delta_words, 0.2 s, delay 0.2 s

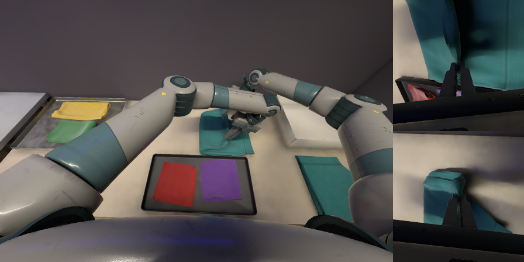R 167 614 554, -42 91 1, 91 42 -3, 6. L 160 614 380, -42 91 1, 91 42 -4, 9. Base. Camera 675, 0 83 56, 100 0 0

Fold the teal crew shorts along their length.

R right 0 tipaway 0 close 2 L right 0 tipaway 0 close 4 B500493500
